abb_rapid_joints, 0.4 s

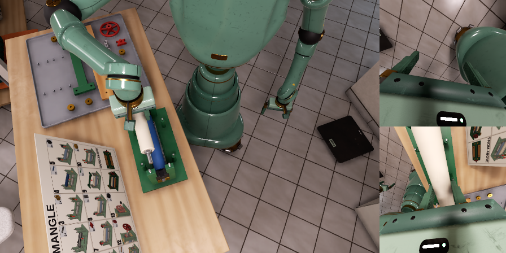R joints 89 43 -82 100 126 -117 69, 477 -208 1071, 0 -1 -100, 46 -89 0, 39. L joints -18 21 -19 55 30 -33 14, 75 344 521, 1 0 -100, 0 -100 0, 110. Torso joints 398. Base. Camera 793 -5 1765, -41 -7 -91, -17 99 1
T_ROB_R: MoveAbsJ [88.7,42.6,-81.9,100.0,125.8,-117.2,68.9], vmax, fine, tool0;
T_ROB_R: g_MoveTo 39.4;
T_ROB_L: MoveAbsJ [-18.4,20.6,-18.6,55.3,30.3,-32.5,14.3], vmax, fine, tool0;
T_ROB_L: g_MoveTo 110.0;
Set_torso [397.7];
Set_base [0.0,0.0,0.0];

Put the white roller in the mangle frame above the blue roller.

T_ROB_R: MoveAbsJ [85.3,37.4,-82.2,96.1,120.2,-113.7,68.3], vmax, fine, tool0;
T_ROB_R: g_MoveTo 0.0;
T_ROB_L: MoveAbsJ [-18.4,20.6,-18.7,55.2,30.4,-32.4,14.1], vmax, fine, tool0;
Set_base [0.1,0.1,0.0];
